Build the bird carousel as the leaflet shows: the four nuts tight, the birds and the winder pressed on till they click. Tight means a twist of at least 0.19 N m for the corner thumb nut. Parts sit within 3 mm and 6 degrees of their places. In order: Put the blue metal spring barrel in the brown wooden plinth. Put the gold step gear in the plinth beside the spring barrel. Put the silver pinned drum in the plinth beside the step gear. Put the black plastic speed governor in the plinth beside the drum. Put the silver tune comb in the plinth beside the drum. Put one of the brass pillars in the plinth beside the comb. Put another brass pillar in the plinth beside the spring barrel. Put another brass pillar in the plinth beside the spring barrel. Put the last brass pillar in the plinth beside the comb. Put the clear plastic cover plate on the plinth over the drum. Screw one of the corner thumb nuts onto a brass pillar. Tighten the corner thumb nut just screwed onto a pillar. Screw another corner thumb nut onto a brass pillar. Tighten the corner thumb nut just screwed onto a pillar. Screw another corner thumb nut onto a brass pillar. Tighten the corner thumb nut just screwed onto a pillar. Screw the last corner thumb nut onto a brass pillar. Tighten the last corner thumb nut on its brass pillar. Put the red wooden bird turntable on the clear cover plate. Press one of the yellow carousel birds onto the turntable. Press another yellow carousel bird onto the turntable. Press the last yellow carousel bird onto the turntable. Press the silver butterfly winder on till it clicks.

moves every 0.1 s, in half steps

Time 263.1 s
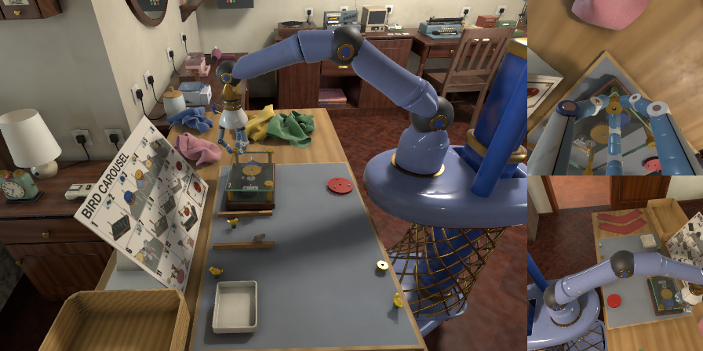C536 R470637474500600500598500520018t500482646i514508646m485508646e548554461

R502500498500522500500
hold
Ri486496493m513492492
Rt500508497i489497496m510494495
R500500498500496500500t500503499i496499499m503498499
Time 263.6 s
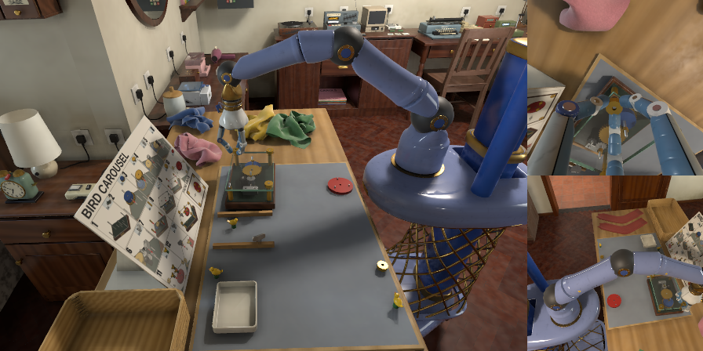C536 R470637474500600500599500510018t500482646i514508646m484508646e548554461

R500500498500494500500t500499500i501500500m499500500
R502500498500490500500t500499500i501500500m499500500
R502500498500478500500t500498500i501501500m498501500
R500502500500446500500t500498500i501501500m498501500
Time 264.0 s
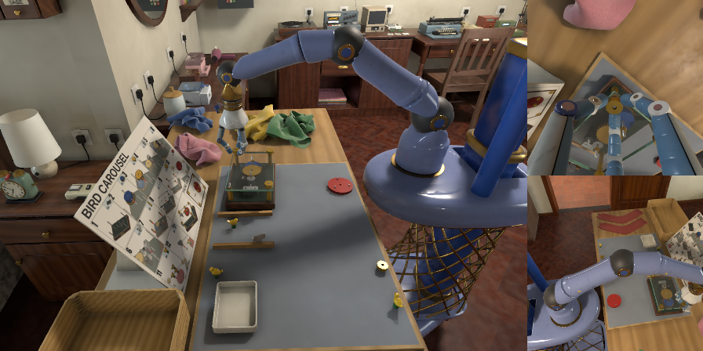C536 R470637474500600500598501519023t500479647i516508647m483509646e548554461

R500502500500412500500t500495499i505504499m495503500
R500500500500398500500t500496500i506504499m496503500
R500498500500394500500i505503500
R500498500500392500500i502501500
